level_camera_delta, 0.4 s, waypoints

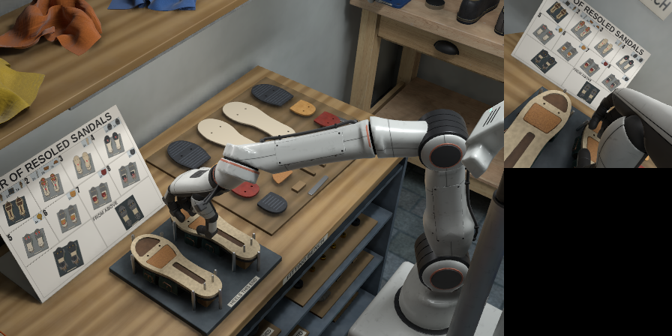R -125 1215 1179, -1 100 -2, -77 1 63, 24, tips 24 34 155, 24 98 156, 9 62 105, -14 57 93, -30 55 85. Base. Camera 2130, 1 66 76, 100 -2 0

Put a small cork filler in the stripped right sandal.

R562501576500505500501t500500500i500500500m500500500r500500500l500500500 B500500500
